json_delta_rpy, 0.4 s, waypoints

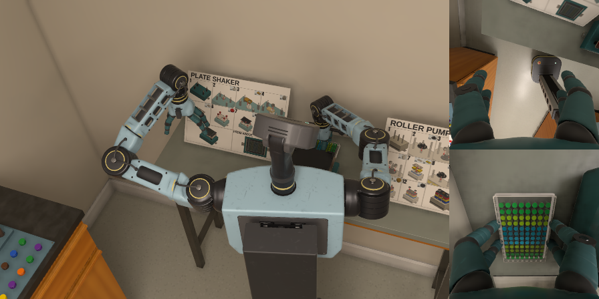R 583 -100 18, 0 0 -100, -97 26 0, 75, tips 19 -45 131, 19 47 131, -19 47 131, -19 -45 131. L 379 348 344, 0 0 -100, 0 -100 0, 112, tips 19 66 131, 19 -66 131, -19 -66 131, -19 66 131. Base. Camera -830 -96 1638, 64 17 -75, 12 -98 -12

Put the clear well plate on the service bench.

{"right": {"position": {"x": 0.2, "y": 0.4, "z": -1.7}, "rotation": {"roll": 0.0, "pitch": -0.2, "yaw": 0.0}, "grip": 0.70, "thumb": {"thumb_x": 0.0, "thumb_y": -2.2, "thumb_z": 0.0}, "index": {"index_x": 0.0, "index_y": 2.2, "index_z": 0.0}, "middle": {"middle_x": 0.0, "middle_y": 2.2, "middle_z": 0.0}, "ring": {"ring_x": 0.0, "ring_y": -2.2, "ring_z": 0.0}}, "left": {"position": {"x": -0.2, "y": -0.1, "z": 0.0}, "rotation": {"roll": 0.1, "pitch": 0.0, "yaw": 0.0}}}
